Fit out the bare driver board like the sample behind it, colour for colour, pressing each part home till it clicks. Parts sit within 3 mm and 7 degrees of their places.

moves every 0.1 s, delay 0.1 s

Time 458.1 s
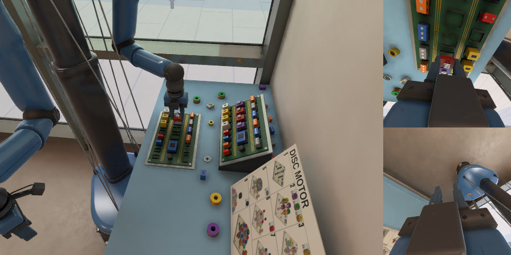C546 R386661312500600500429500570030e378623389 L483676441501600500401500512033e424614495

L501507500
L501504500
hold
hold
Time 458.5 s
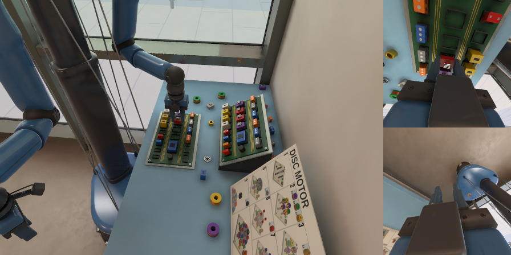C546 R386661312500600500429500570030e378623389 L483679441501600500401501512033e424614495

L500501501
L500502502
L500502501
L500502500
L500503501
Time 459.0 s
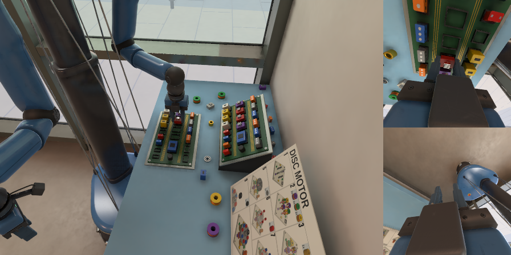C546 R386661312500600500429500570030e378623389 L483680441500600500401500512033e424614495

L500503501
L500503501
L500503501
L500503501
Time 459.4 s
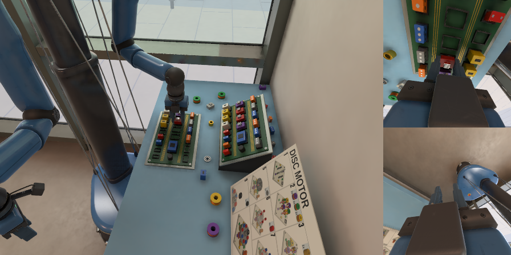C546 R386661312500600500429500570030e378623389 L483680441501600500401501512033e424614494

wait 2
L499503501
L499504501
L499505501
L499506501
